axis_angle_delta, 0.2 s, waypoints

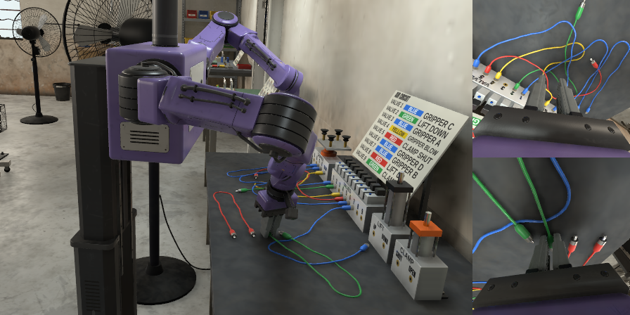R 333 -23 15, -15 24 -96, -85 -52 0, 12. L 378 309 164, 6 4 -100, -61 80 0, 23. Base. Camera 305 -1079 541, -6 95 -30, 100 8 5

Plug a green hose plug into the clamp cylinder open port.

right position: 0.0 0.0 1.1; gripper: 0.0
left position: 0.0 0.0 0.0; rotation: 0.19 -0.21 -0.96 0.3
base: 0.0 0.0 0.0
